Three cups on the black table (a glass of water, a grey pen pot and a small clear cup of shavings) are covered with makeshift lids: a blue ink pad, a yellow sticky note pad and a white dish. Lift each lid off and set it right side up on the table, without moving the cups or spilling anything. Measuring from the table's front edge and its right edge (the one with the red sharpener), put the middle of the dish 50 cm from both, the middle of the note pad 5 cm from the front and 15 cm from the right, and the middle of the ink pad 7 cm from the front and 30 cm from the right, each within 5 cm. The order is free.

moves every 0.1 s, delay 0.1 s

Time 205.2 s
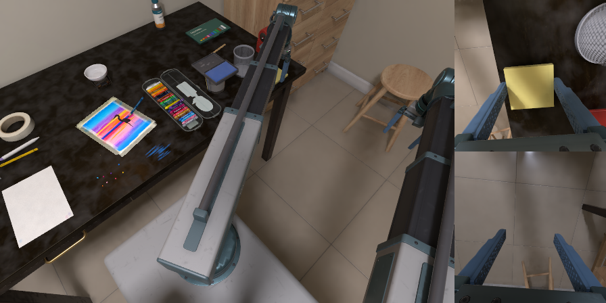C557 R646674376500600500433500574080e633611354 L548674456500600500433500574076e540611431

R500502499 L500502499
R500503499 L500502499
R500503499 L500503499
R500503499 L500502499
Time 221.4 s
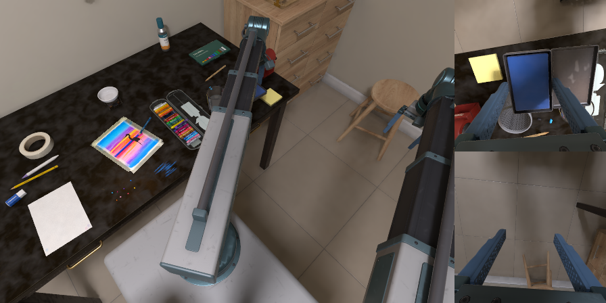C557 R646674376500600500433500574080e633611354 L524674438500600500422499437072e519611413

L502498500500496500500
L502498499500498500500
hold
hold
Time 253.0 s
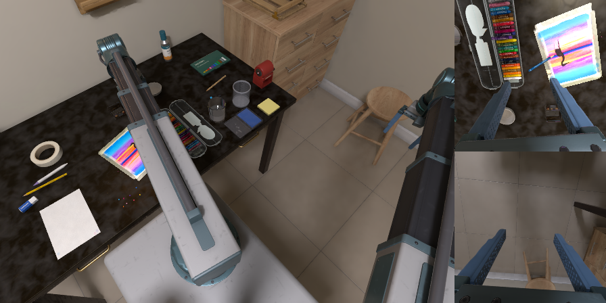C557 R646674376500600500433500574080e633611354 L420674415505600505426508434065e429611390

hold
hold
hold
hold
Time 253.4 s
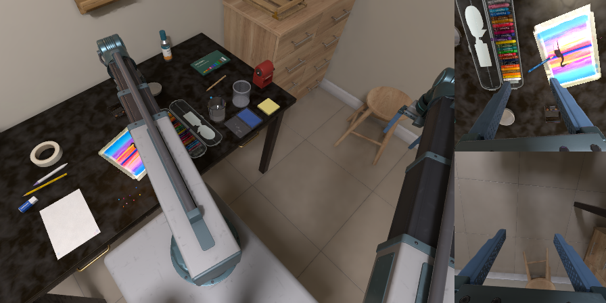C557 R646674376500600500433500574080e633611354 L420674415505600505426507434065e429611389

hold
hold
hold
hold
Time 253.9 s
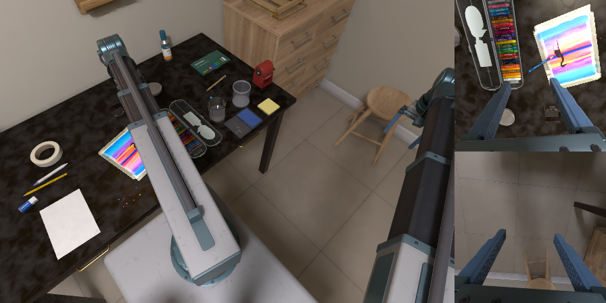C557 R646674376500600500433500574080e633611354 L420674415505600505426507434065e429611389

done
